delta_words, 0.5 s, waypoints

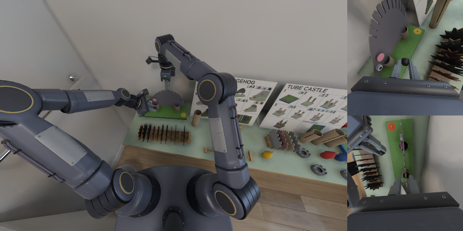R -36 451 534, 0 100 0, 8 0 100, 20. L -124 560 451, 54 78 33, 31 19 -93, 20. Base. Head 0 54. Camera 683, 0 82 58, 100 0 0

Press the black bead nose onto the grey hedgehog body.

R right 0 L left 10 down 8 away 8 tipnear 9 ccw 15 tipright 14 close 20 B500500500 E500500
